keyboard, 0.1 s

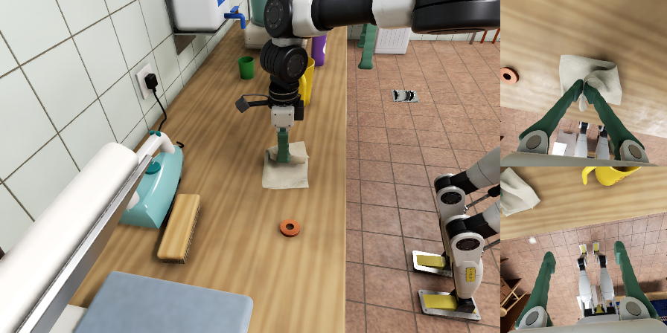R 278 347 822, 0 100 0, 22 0 97, 124. L 49 512 617, 0 100 0, 12 0 99, 2. Camera 567, -4 66 75, 100 7 0

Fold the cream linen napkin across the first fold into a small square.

L> a6 s3 x1
